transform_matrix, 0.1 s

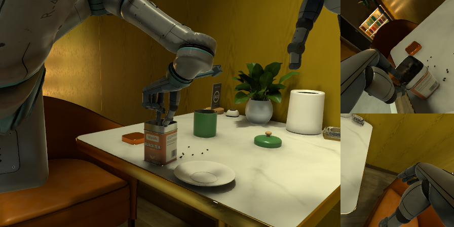R 514 -249 1047, 0 0 -100, 99 -15 0, 93, tips 15 -10 122, 21 103 119, 4 105 123, -13 105 119, -28 102 98. L 425 141 881, -3 16 -99, 23 -96 -17, 3, tips 15 -32 122, 16 -63 122, 6 -37 87, -8 -31 78, -18 -32 70. Camera 107 -544 1058, 44 88 -21, 90 -44 2
right matrix: 0.151 0.989 0.001 0.514 0.989 -0.151 0.000 -0.249 0.000 0.001 -1.000 1.047; gripper: 0.093; thumb: 0.015 -0.010 0.122; index: 0.021 0.103 0.119; middle: 0.004 0.105 0.123; ring: -0.013 0.105 0.119; little: -0.028 0.102 0.098
left matrix: 0.972 0.235 -0.033 0.425 0.237 -0.958 0.162 0.141 0.006 -0.165 -0.986 0.881; gripper: 0.003; thumb: 0.015 -0.032 0.122; index: 0.016 -0.063 0.122; middle: 0.006 -0.037 0.087; ring: -0.008 -0.031 0.078; little: -0.018 -0.032 0.070

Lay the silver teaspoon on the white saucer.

left matrix: 0.972 0.234 -0.034 0.421 0.237 -0.958 0.163 0.146 0.005 -0.166 -0.986 0.882; thumb: 0.014 -0.032 0.122; index: 0.015 -0.063 0.122
